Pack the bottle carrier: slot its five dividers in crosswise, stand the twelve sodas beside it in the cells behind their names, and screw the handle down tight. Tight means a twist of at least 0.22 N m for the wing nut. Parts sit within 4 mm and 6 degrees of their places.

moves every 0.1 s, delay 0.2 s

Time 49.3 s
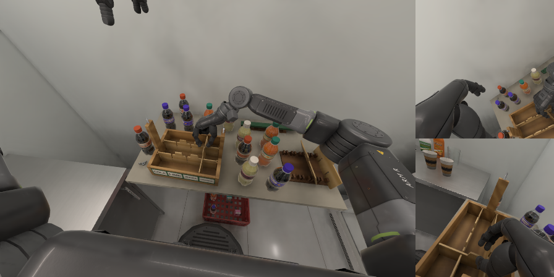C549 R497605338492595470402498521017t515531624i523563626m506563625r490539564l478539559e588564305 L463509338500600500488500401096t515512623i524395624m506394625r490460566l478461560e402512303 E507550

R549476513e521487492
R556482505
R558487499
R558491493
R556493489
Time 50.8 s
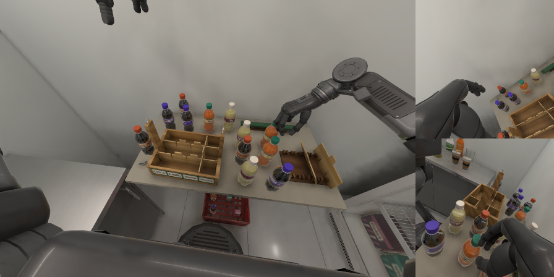C549 R575592337496597474401499514017t515531624i523563626m506563625r490540566l479539560e623557277 L463509338500600500488500401096t515512623i524395624m506394625r490460566l478461560e401512303 E507550

R548525484
R544525484
R536522487
R526517490
R515509494
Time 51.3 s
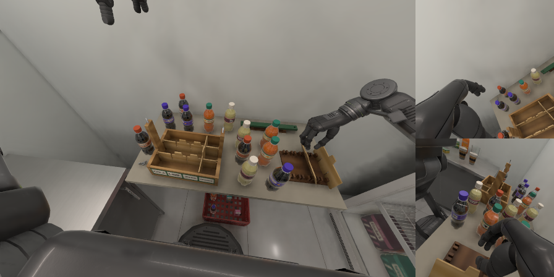C549 R600603330496596474401499514017t515531624i523563626m506563625r490540566l479539560e629560266 L463509338500600500488500401096t515512623i524395624m506394625r490460566l478461560e401512303 E507550

R505503497
hold
hold
hold
hold
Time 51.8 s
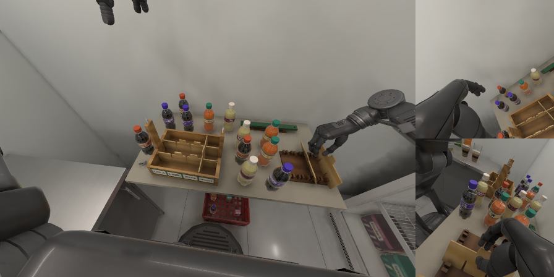C549 R608609327496596474401500514017t515531624i523563626m506563625r490540566l479539560e630561264 L463509339500600500488500401096t515512623i524395624m506394625r490460566l478461560e401512303 E507550

hold
R497498500
hold
hold
hold
R509498498
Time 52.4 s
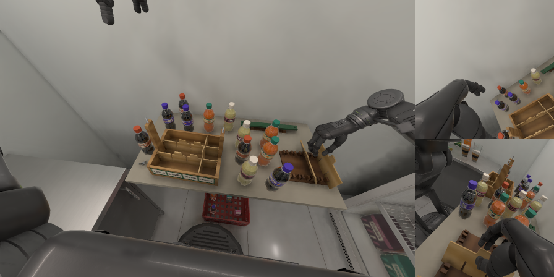C549 R607608327496596474401500514017t515531624i523563626m506563625r490540566l479539560e629561264 L463509338500600500488500401096t515512623i524395624m506394625r490460566l478461560e401512303 E507550

R520497496
R529498495e501494501
R532500495500499500500
R530501495
R523501496
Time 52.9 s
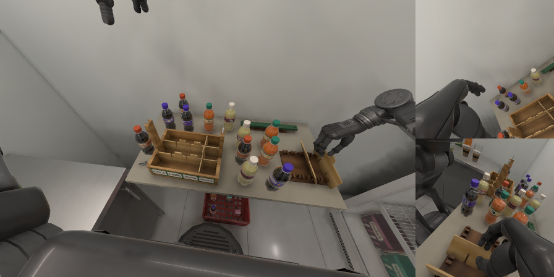C549 R614608326496596474401500514017t515531624i523563626m506563625r490540566l479539560e630560264 L463509338500600500488500401096t515512623i524395624m506394625r490460566l478461560e401512303 E507550

R513500497
hold
hold
hold
hold
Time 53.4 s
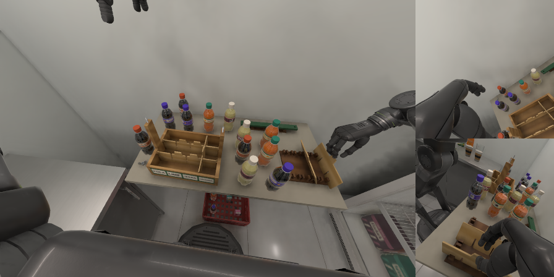C549 R624609325496596474401499513017t515531624i523563626m506563625r490540566l479539560e629559266 L463508338500600500488500401096t515512623i524395624m506394625r490460566l478461560e401512303 E507550

R500506500
R500513500501500499500
R500518500
R500516500t500501500i500496499m500498500
R499511500t500503500i500493499m500496500
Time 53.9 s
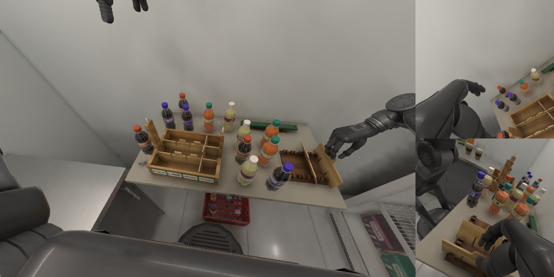C549 R625612325497597475401500513017t515531624i523563626m506563625r490540566l479539560e629560266 L463508338500600500488500401096t515512623i524395624m506394625r490460566l478461560e402512303 E507550

R499506499m500496500
Rt500503500i500496500m500495500
Rt500503500i500496500m500495500
Ri500496500m500495500
Rt500503500i500495500m500495500
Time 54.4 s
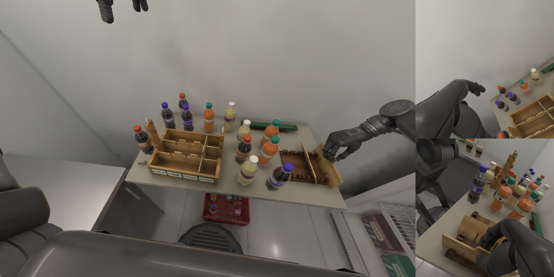C549 R625617325497597475401500513008t515534624i524556625m506558625r490540566l479539560e628562267 L463508338500600500488500401096t515512623i524395624m506394625r490460566l478461560e402512303 E507550

Rt500503500i500496500m500495500
Rt500501500i500499500
Rt501504499i499498499m500499499
Rt501511496i499496498m500497497r500500497l500500497
Rt502516494i498494497m500495496
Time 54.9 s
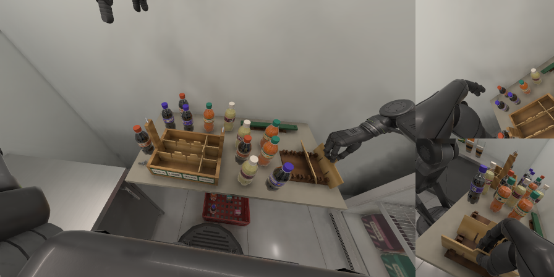C549 R625617326497597475401500513002t515535624i524552626m506552626r490540566l479539560e628562267 L463508338500600500488500401096t515512623i524395624m506394625r490460566l478461560e402512303 E507550

Rt501514495r500500497l501500497
R498492499i498492497m499493497r500500497l501501498
R498480500l501501498
R493470500r500500497l500500498
R483469499t501514495r500500497l500500498
